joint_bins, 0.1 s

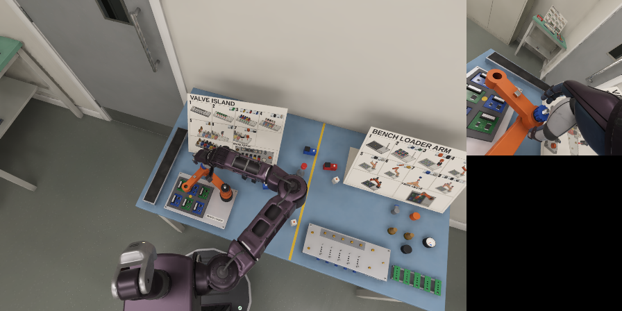R joints 90 50 -100 111 79 -45 13, 488 -88 989, 0 0 -100, 62 79 0, 56, tips 13 7 105, 20 75 106, 5 77 106, -8 33 56, -18 32 50. Torso joints 705. Base. Camera 35 -217 2076, 41 1 -91, -6 -100 -3

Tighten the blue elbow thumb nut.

123 124 135 114 160 117 73 124 128 126 128 128 126 128 128 126 128 128 128 128 128 128 128 128 128 128 128
